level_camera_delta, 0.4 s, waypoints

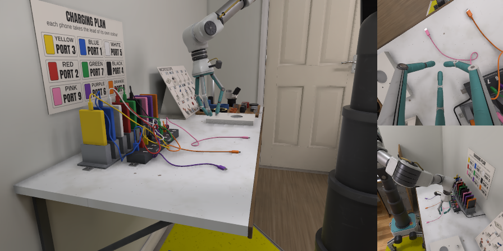R 85 190 938, 20 98 -6, -95 18 -26, 26, tips 0 -22 200, 15 9 200, -15 9 200. Base. Camera 286, 0 25 97, 100 2 0

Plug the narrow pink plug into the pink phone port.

R603557465512556482501t500500500i500501500m500500500 B500500500
